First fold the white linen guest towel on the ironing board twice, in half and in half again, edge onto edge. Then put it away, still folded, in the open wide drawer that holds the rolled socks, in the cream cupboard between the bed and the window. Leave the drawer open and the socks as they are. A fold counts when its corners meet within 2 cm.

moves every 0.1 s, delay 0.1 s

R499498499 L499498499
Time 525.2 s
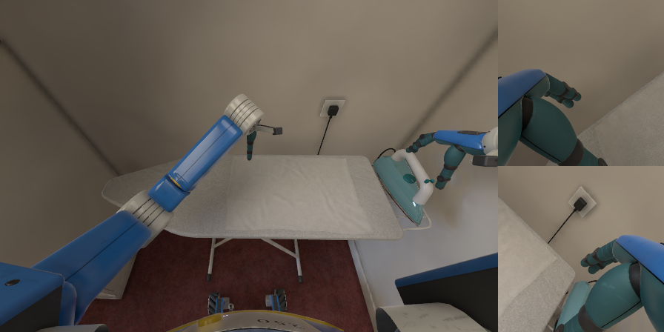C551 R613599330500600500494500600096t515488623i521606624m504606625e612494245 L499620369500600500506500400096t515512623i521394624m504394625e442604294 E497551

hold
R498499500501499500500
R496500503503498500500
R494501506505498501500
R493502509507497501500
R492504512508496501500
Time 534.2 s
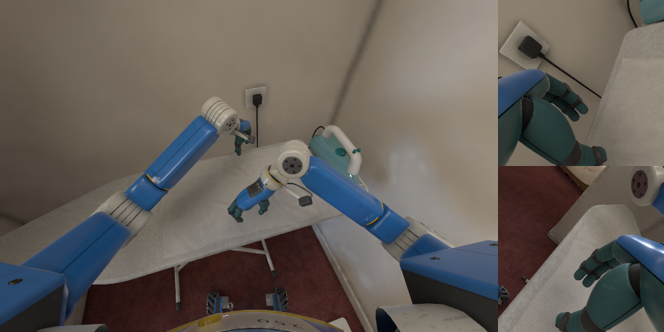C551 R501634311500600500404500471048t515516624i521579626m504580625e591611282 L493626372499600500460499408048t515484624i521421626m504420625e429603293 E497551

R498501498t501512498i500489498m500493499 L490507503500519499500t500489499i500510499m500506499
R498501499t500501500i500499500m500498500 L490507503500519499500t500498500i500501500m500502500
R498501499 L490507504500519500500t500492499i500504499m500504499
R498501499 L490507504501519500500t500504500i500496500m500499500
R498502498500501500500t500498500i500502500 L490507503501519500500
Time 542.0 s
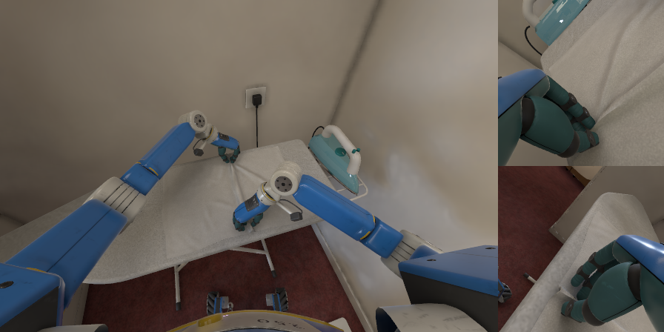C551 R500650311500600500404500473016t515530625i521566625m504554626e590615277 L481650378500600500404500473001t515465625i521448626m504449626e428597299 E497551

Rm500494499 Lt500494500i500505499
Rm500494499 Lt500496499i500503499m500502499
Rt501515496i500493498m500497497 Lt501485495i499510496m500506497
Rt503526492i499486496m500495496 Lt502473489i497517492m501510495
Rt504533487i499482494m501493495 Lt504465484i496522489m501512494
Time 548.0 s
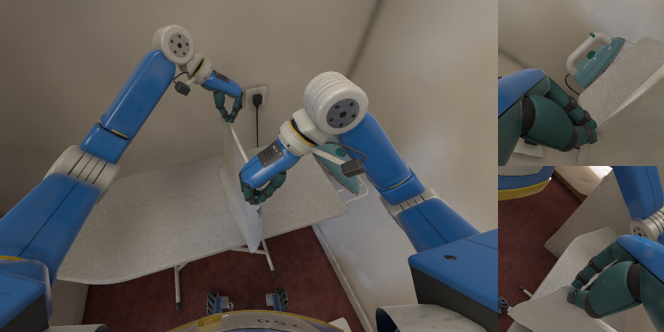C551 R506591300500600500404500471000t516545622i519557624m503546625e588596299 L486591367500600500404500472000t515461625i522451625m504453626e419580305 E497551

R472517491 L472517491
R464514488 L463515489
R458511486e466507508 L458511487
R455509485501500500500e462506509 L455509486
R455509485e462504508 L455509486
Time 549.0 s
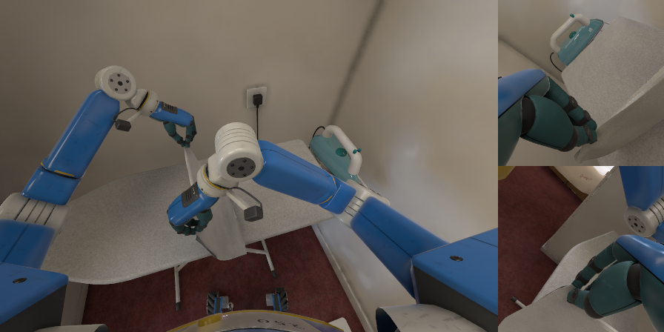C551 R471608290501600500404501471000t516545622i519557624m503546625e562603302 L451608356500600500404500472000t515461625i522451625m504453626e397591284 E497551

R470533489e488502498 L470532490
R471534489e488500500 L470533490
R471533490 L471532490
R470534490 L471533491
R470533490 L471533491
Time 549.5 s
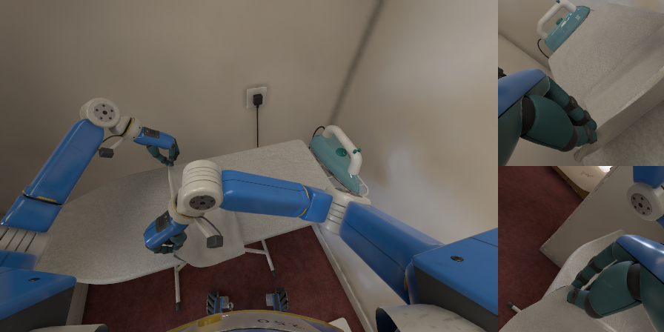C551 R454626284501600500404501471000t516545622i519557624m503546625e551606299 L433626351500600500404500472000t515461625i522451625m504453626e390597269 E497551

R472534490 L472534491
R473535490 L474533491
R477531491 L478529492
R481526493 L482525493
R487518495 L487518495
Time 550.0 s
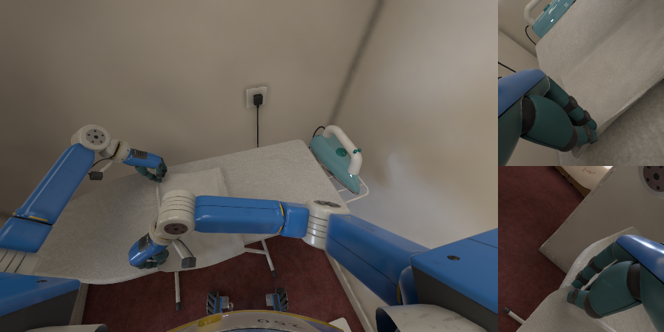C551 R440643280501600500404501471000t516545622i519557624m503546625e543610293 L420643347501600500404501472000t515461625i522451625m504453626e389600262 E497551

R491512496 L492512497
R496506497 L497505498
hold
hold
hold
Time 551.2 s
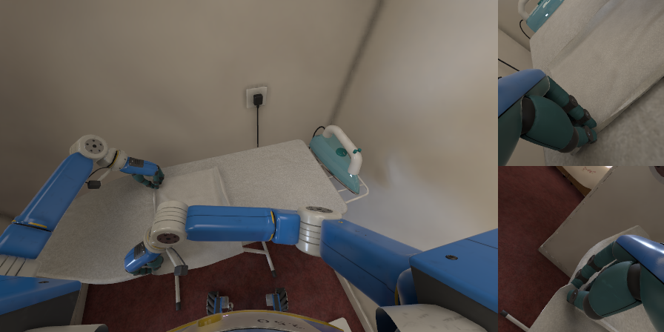C551 R437648279500600500404500471000t517543622i520558624m503551624e541611292 L417648346500600500404500472000t515460624i521448626m505448625e389601261 E497551

Rt499489501i501505501m502509500 Lt500510501i500489500m499491500
Rt500497500m501503500 Li500497499m500497500
hold
Rm500499500 Lt500499500i500501500
hold
hold
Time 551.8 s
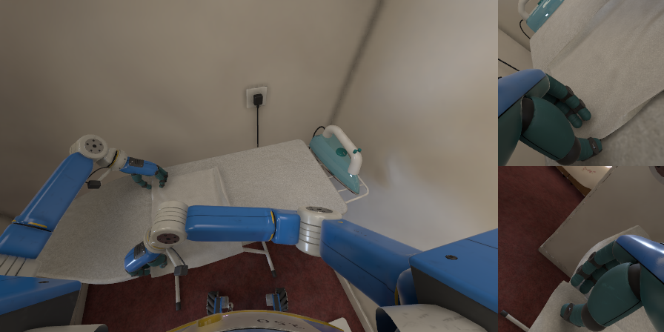C551 R437648279500600500404500471025t515527624i522567625m504567625e541611292 L417648346500600500404500472025t515474624i521433625m504433625e389601261 E497551

hold
hold
R502499499 L502498500
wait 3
R501493499 L501493499
R501487499 L501487499
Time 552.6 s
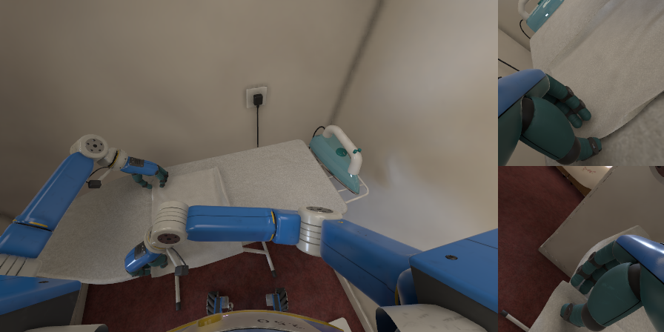C551 R437648279500600500404500471025t515527624i522567625m504567625e541611292 L417648346500600500404500472025t515473624i521433625m504433625e389601261 E497551

R501480499 L501479499
R503476500 L503476499
R512479505 L513478502
R524486511 L525485506
R536493517 L539492509
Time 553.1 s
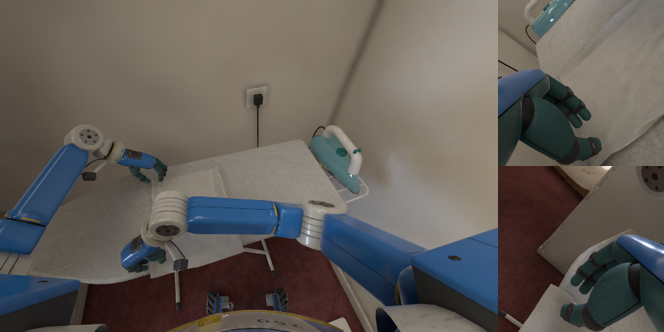C551 R440639281500600500404500471025t515527624i522567625m505567625e542609294 L420639347500600500404500472025t515473624i521433625m504433625e388599262 E497551

R544496521 L547496511
R547498523 L550498512
R546499522 L549498512
R543499520 L546498511
R540499519e536497497 L542498510
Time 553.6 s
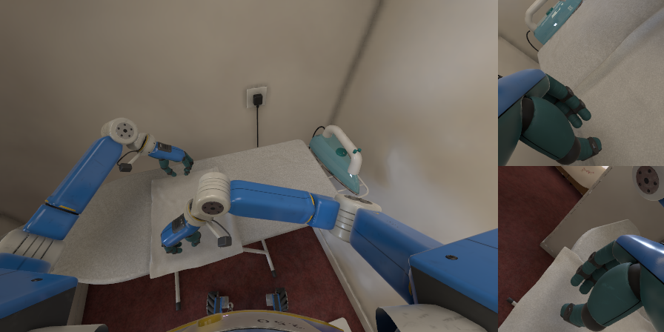C551 R463638293500600500404500471025t515527624i522567625m505567625e565608297 L445638353500600500404500472025t515473624i521433625m504433625e397602273 E497551

R534499516 L536499508
R528499513 L530499506
R521499510 L523499505
R516499507 L517498504
R509499503 L509498501
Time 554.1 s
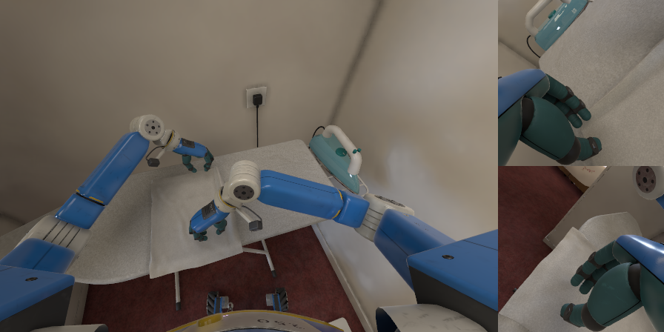C551 R476638300500600500404500471025t515527624i522567625m505567625e577606296 L458638357500600500404500472025t515473624i521433625m504433625e404603279 E497551

hold
hold
L500499499
hold
hold
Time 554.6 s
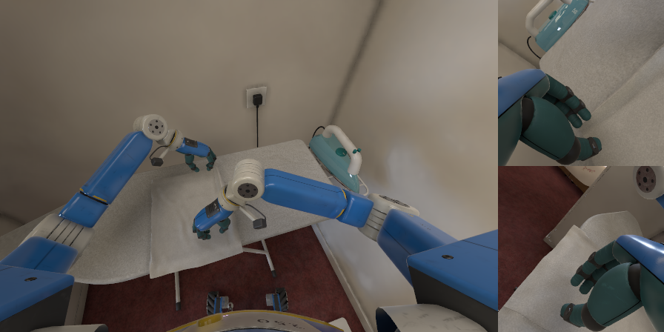C551 R477638300500600500404500471025t515527624i522567625m505567625e578606296 L459638358500600500404500472025t515473624i521433625m504433625e404603279 E497551

R498504499 L500504495
R496511498 L499510492
R496518498 L498517491500499500500
R497521498 L498521493
R499520499 L499520495
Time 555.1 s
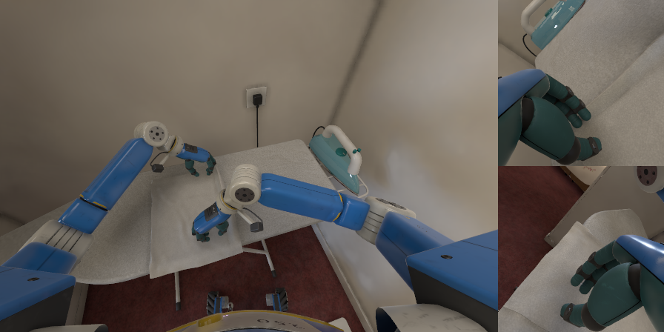C551 R475645300500600500404500471025t515527624i522567625m505567625e577608294 L458645355500600500404500471025t515473624i521433625m504433625e404606276 E497551

R500516499 L500516498
R501510499 L501510499
R501506499 L502506499
L501502499
hold
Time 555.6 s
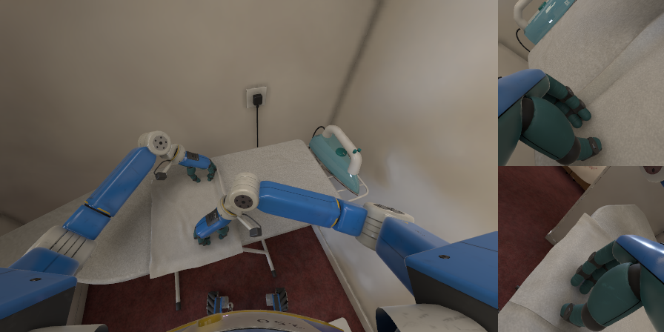C551 R475650300500600500404500471025t515527624i522567625m505566625e577609292 L458650355500600500404500471025t515473624i521434625m504433625e405607275 E497551

Ri499500500
Rm499501500
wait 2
R503500500500499500500 L502499500
R506500501t500500501 L504499500500499501500
R509500502500499500500 L507500501
R512500503500499500500i501500500 L510499502500499500500i500499500
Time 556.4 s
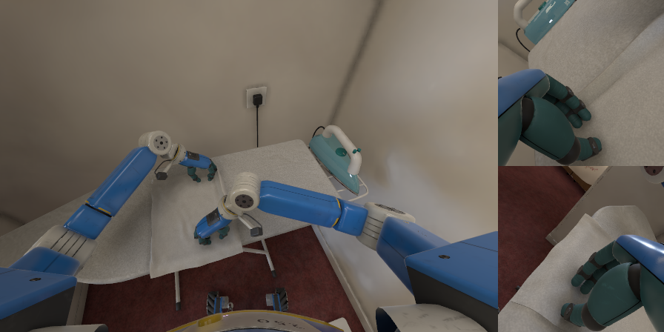C551 R476650300500600500405500470024t515528624i521567625m504567625e578609292 L459650355500600500405500470024t515473624i521434625m504433625e406607276 E497551

R514500504500499500500 L511499503500499500500i501498500
R514500504500499500500 L511499503
R512500503500499500500t500497500 L510499503500499500500i500498500
R510500502t500496500 L507499502
R506500501i500499500 L504499500501499500500
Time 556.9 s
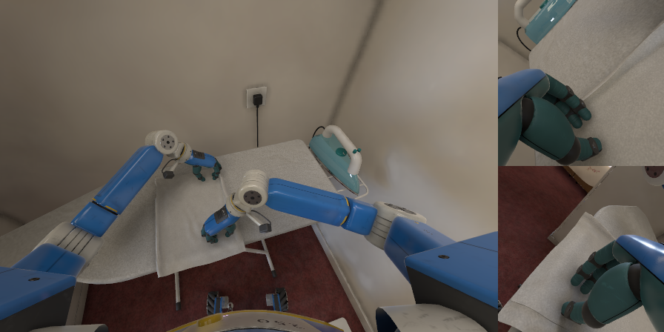C551 R481650302500600500405500469023t515529624i522567625m504567625e582608292 L463650356500600500405500469025t515474624i522433625m504434625e408608277 E497551

Li500499501
Rt500497501 Li500499501
Rm501499500
Ri499499500 L501500500
Rt500497500
hold
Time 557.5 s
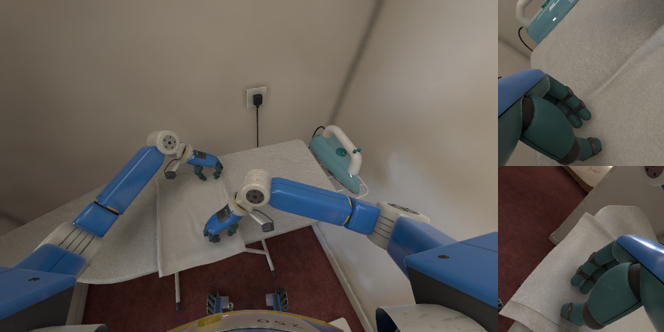C551 R482650302500600500405500468024t515527625i521567626m504567625e583608292 L464650357500600501405500468025t515473624i521433626m504433625e408608277 E497551

hold
R502494500t501497500 L501494499
R502488500 L501487500
R501478500t500499500 L500478501
R501473499t500502500i501501500 L499472502i500501499
R500474498 L499473504
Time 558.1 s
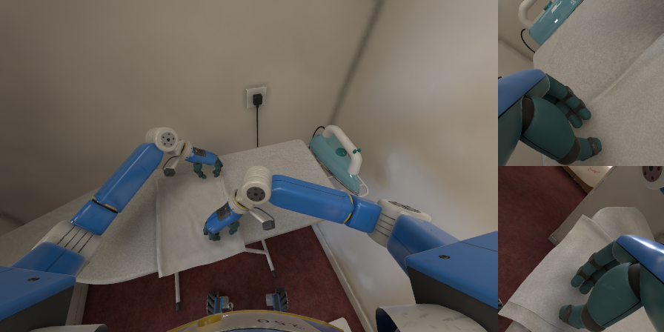C551 R482645302500600500405500469027t515524624i521566626m505566625e583605294 L464645357500600501405500468025t515473624i521432626m504433625e407606278 E497551

R500481498 L499480506i500501500
R500489499 L499490504
hold
hold
hold
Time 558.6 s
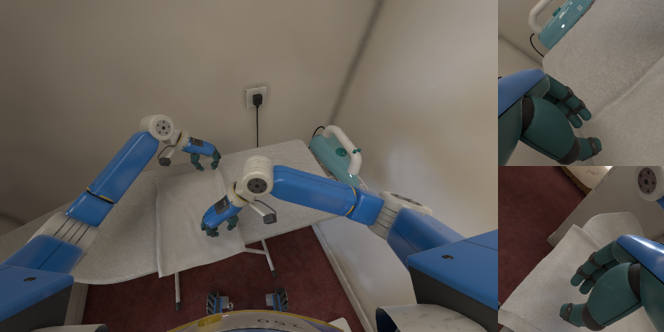C551 R482638302500600500405500469025t516526624i522567626m505566625e583604295 L463638359500600500405500468025t515473624i521433626m504433625e406604281 E497551

hold
hold
R501499499
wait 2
R500504498 L500504495500501500500
R499511498500501500500 L500510492
R499518498500502500500 L500517491500502500500
R499521498500502500500 L501521493500502500500
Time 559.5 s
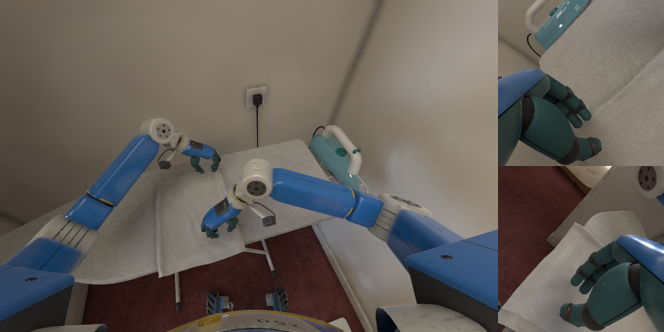C551 R482642302500600500405500469025t516526624i522567626m505566625e583605295 L463641357500600500405500469025t515473624i521433626m504433625e406605279 E497551

R500519499 L501520496
R501516499 L501516498
R501510499 L501510499
R501506499 L501506499
hold
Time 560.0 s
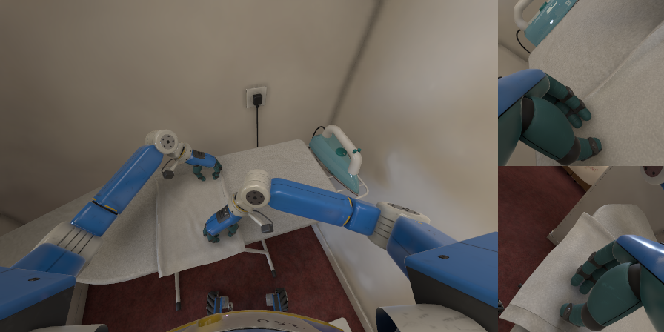C551 R481650302500600500404500471025t516526624i522567626m505566625e583608291 L463650356500600500404500470025t515473624i521434626m504433625e407608277 E497551

hold
R502500500 L501500499
R504500501t499501500i499500500 L503500500
R508500502500499500500 L505500501500499501500i500499500
R510500502 L506500501
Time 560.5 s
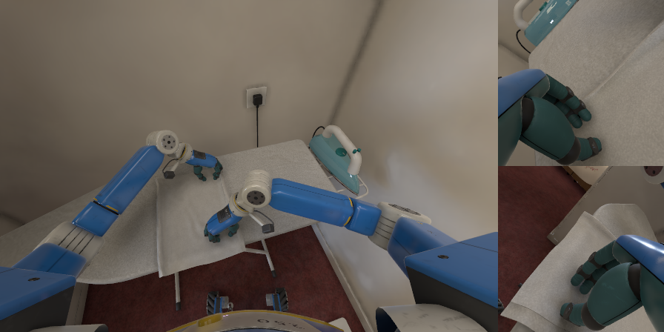C551 R483650302500600500405500470024t515528624i521568626m505566625e584607291 L464650357500600500405500470024t515473624i521435625m504433625e408608278 E497551

R510500502500498500500 L507500501500499500500
R507500502t500499500i500498499 L506500500500499500500i500497500
R505500501 L504499500
Rt500498501
Rt500497501i501500500 Li500498500
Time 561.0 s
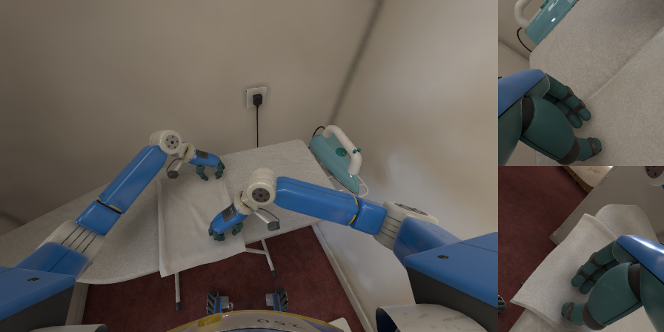C551 R485650303500600500405500469023t515529624i521566625m505566625e586607291 L466650357500600500405500469025t515474624i521433625m504433625e409608278 E497551

Rm499501500
Rt500496501i500501501
R501497500 L501496499i500499501
R501491500 L501491499
R501483500t500496500 L501483500i500501500
R501475499t500500499 L500475502
R500473498t500502499 L499472504i500502500
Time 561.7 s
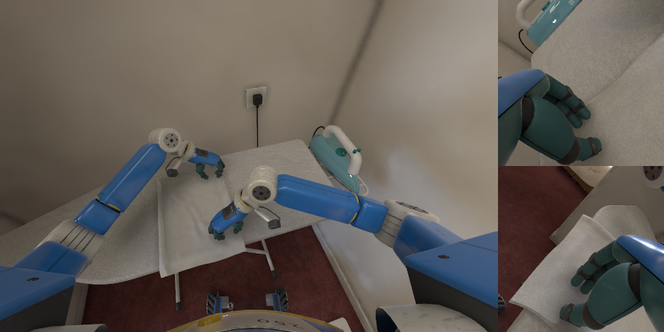C551 R485647303500600500405500469027t515525625i521567626m504567625e586605292 L466647357500600500405500469026t515473624i521431626m504433625e408607278 E497551

R500477498 L498476505
R500485499 L499485505
hold
L500498500
hold
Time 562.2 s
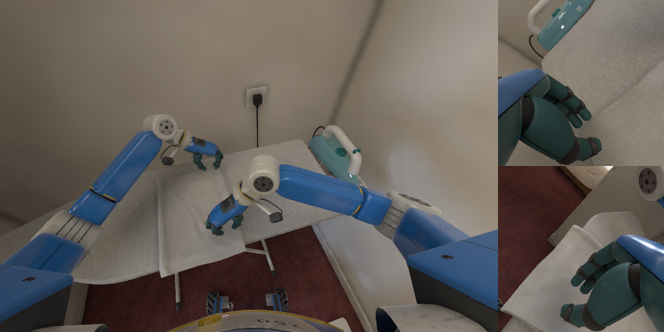C551 R485638303500600500405500469026t515527624i521567626m504567625e586603295 L465638359500600500405500469025t515473624i521433626m504433625e407604281 E497551

hold
hold
hold
R503499501500504500500 L501498497500497499500
R506498504501508501500 L502498494501495499500
R510498506501511502500 L502498491501492499500
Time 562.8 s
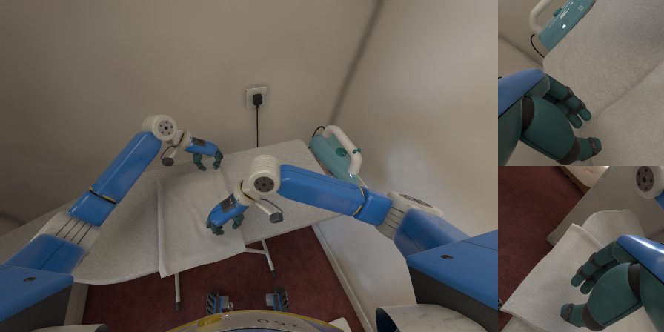C551 R486638304499600500404500474026t515527624i521567626m504567625e588603293 L465638358500600501406501465025t515473624i521433626m504433625e407605280 E497551

R512498507501514502500 L503498489502491499500
R513499509501517502500e515507482 L503498487502489498500
R514499511502519503500 L504498486502487498500
R515499512502520503500 L504498486502486498500
R516498512502520503500 L504498485502486498500
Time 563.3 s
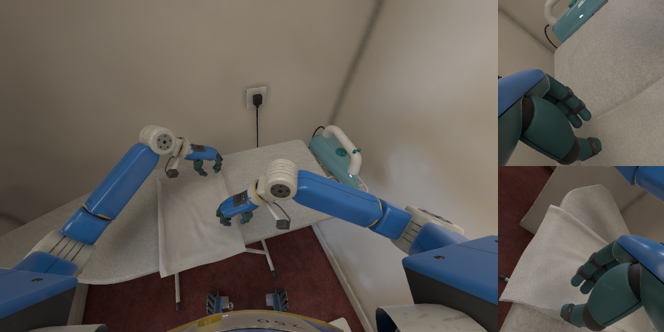C551 R492638309496600503400496499026t515527624i521567626m504567625e594605287 L467638353502600504414504449025t515473624i521433626m504433625e405609273 E497551

R515498512501520502500 L503498485502487498500
R515498512501520502500 L503498485502487498500
R515498511502520503500 L504498486502487498500
R515499512502520503500 L504498486502487499500
R515499511502520502500 L504499485502487499500
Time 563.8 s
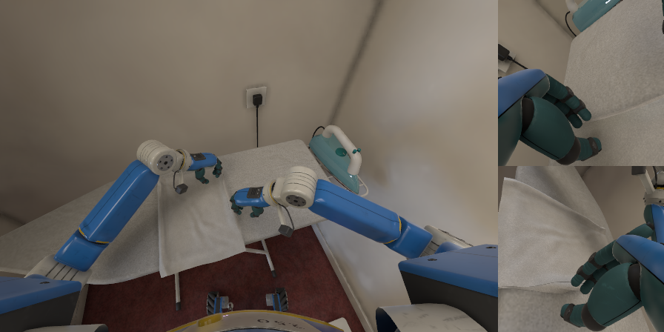C551 R500638316492599507408490538026t515527624i521567626m504567625e601609275 L468638346504600509430509429025t515473624i521433626m504433625e404615261 E497551

R515498512502520502500 L504499485502487498500
R515498512502520502500 L504499485502487498500
R514498512502520503500 L503498485502486498500
R514498512502520503500 L504498485502486498500
R515499511502520502500 L504498486503487498500
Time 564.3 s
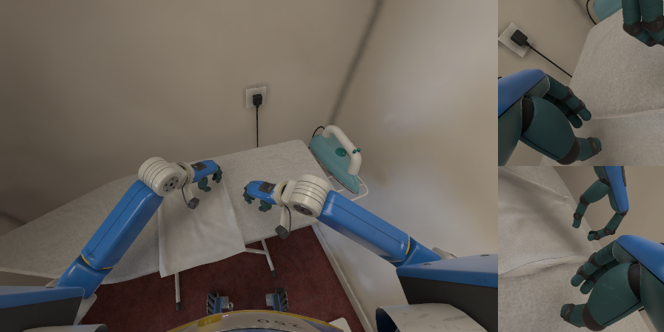C551 R507638323491599512425486564026t515527624i521567626m504567625e601613267 L470638340505599513447514416025t515473624i521433626m504433625e408620252 E497551

R515499511502520502500 L504498486503487499500
R514498511502520502500 L503499486502487499500
R513498511501519502500 L503499486502487498500
R512498510501518502500 L503498487502488498500
R511499509502515502500 L502498488501490499500
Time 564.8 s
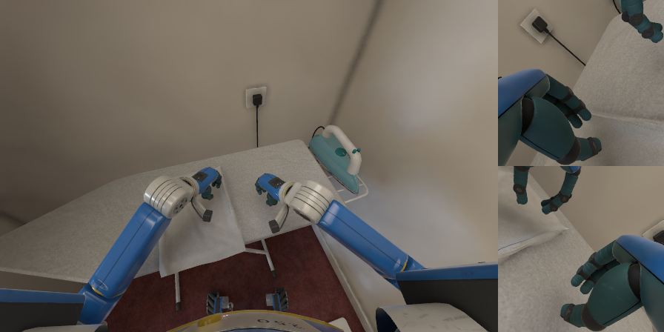C551 R514637330492598517454481587026t515527624i521567626m504567625e596620257 L472637333505598518470519406025t515473624i521433626m504433625e416627240 E497551

R509499507502513502500 L502499491501492499500
R507499506501510501500 L502499493501494499500
R505498504500507500500 L502499495501495500500
hold
R500499500501501500500 L500499498
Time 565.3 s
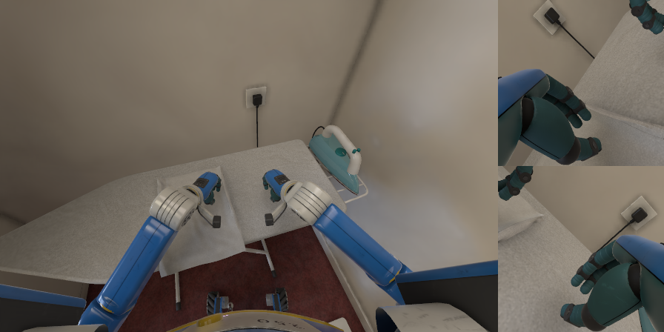C551 R518637333494598519469480593026t515527624i521567626m504567625e593623255 L473637330504598520481520404025t515473624i521433626m504433625e421629236 E497551

hold
hold
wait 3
R499499499
hold
hold
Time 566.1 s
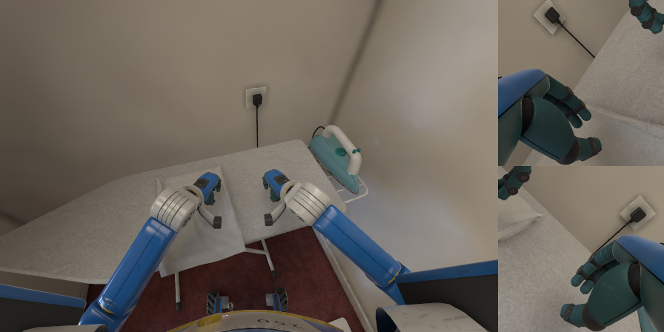C551 R517637333494598520469479593026t515527624i521567626m504567625e592623254 L473637330504598520480520404025t515473624i521433626m504433625e421629235 E497551

hold
B496501505
B485504518
B469508535
B456511550
R495494491 B450512557
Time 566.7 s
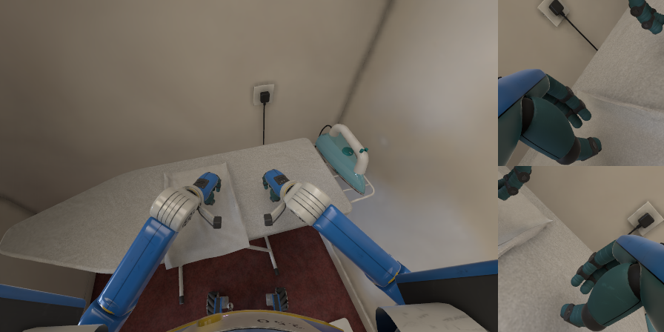C552 R517638332493598519469479593026t515527624i521567626m504567625e589622251 L472638329503598519480520404025t515473624i521433626m504433625e418629228 E497551

B452512556
B459510548
B471507534
hold
hold
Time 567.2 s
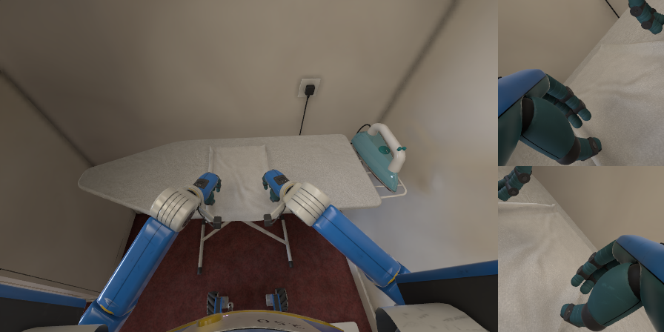C551 R518637334494598521469479593026t515527624i521567626m504567625e594623256 L474637331504598521481521404025t515473624i521433626m504433625e423629237 E497551

hold
hold
hold
R498497496
hold
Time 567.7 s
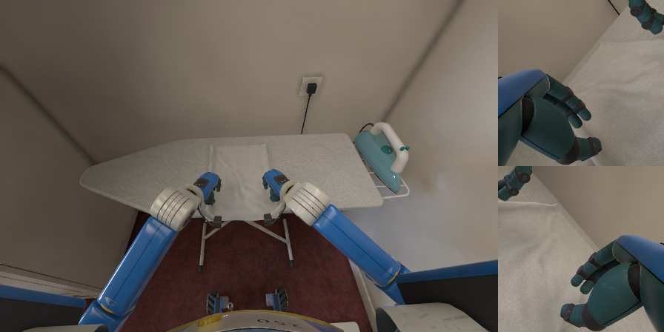C551 R517637333493598520469479593026t515527624i521567626m504567625e592623254 L473637330504598520480520404025t515473624i521433626m504433625e420629235 E497551

hold
hold
hold
hold
Re492505494
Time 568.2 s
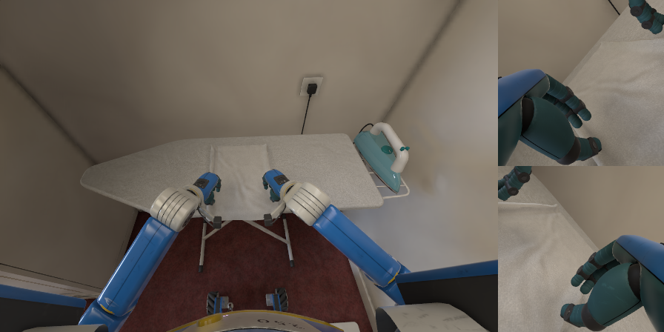C551 R517637333494598520469479593026t515527624i521567626m504567625e592623254 L473637330504598520480520404025t515473624i521433626m504433625e421629235 E497551

Re479512484
Re469517476
Re464516475
Re462514476
Re460512477
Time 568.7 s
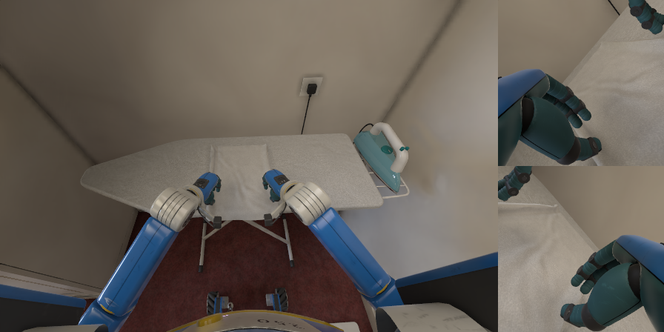C551 R517637333493598520469479593026t515527624i521567626m504567625e578630244 L473637330504598520480520404025t515473624i521433626m504433625e421629236 E497551

Re459509478
R500499498t500494500i500506500m501506500e462506478 L500499497t500506500i500494500m500494500
R502501489503500500500t500482500i500518500m501516500e487501475 L499500489503500499500t500518500i500482500m500484500
R504503478506500501500t500479500i500521499m500517500e514497468 L499503478506500499500t500522500i500478499m500483500
R506504465509500503500i500516500m500516500e525492452 L499505466509500498500i500484500m500484500
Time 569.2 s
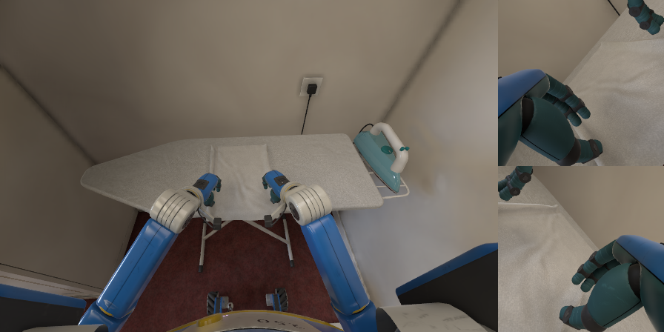C551 R518638330493597522469477592047t515516624i521578626m504578625e568632230 L473638327505597522481523405046t515483625i521422626m504423625e420629229 E497551

R506505459511500504500e520485437 L499505459512500497500t500508500
R506508460514500505500i500502500e509479427 L498507461515500497500i500498500
R504510467517500506500m500501500 L498510468518500496500
R503512477519500506500 L499512477520500496500
R502512485519500506500 L500512485520500496500
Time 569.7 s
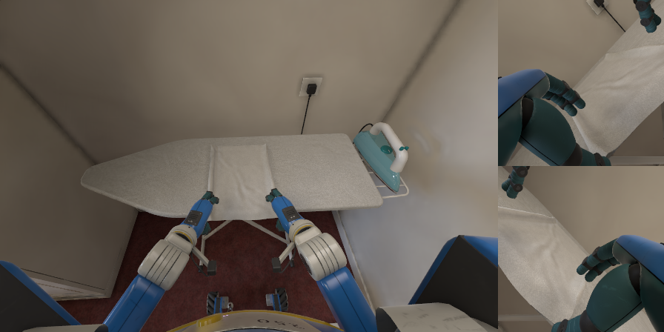C551 R520642315485589544472453584070t515505624i521589625m504589625e574621199 L472641312509588546483547413069t515496625i521411625m504411625e420621196 E497551

R502513490519500506500 L501513490519500496500
R502513492519500507500 L501513491519500496500
R501513492519500506500 L501513492520501496500
R500512493519500506500 L501512493520501496500
R500512495519500506500 L501512495520500496500
